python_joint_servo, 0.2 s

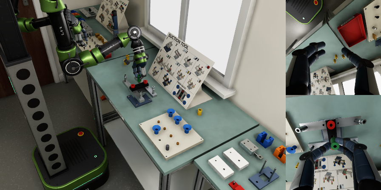R joints 10 -4 115 -37 -104 -106, 415 -337 166, 1 7 -100, 9 99 7, 9, tips 0 -12 143, 12 13 145, -12 14 146. L joints -36 -34 137 -46 -83 -97, 319 164 188, 26 -6 -97, 68 72 14, 42, tips 0 30 145, 12 -29 146, -12 -29 146. Torso joints 763. Base. Camera -211 -1302 970, 43 64 -63, 83 -56 -1
right.servo_j([0.180, -0.069, 2.005, -0.645, -1.815, -1.857])
right.gripper.move(0.009)
right.move_thumb(0.000, -0.012, 0.143)
right.move_index(0.012, 0.013, 0.145)
right.move_middle(-0.012, 0.014, 0.146)
left.servo_j([-0.622, -0.598, 2.394, -0.797, -1.448, -1.688])
left.gripper.move(0.042)
left.move_thumb(0.000, 0.030, 0.145)
left.move_index(0.012, -0.029, 0.146)
left.move_middle(-0.012, -0.029, 0.146)
torso.move(0.763)
base.move(0.000, 0.000, 0.000)

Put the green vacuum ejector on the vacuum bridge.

right.servo_j([0.181, -0.068, 2.001, -0.643, -1.811, -1.854])
right.gripper.move(0.000)
right.move_thumb(0.000, 0.011, 0.131)
right.move_index(0.012, -0.008, 0.135)
right.move_middle(-0.012, -0.011, 0.134)
left.move_index(0.012, -0.028, 0.146)
left.move_middle(-0.012, -0.028, 0.146)
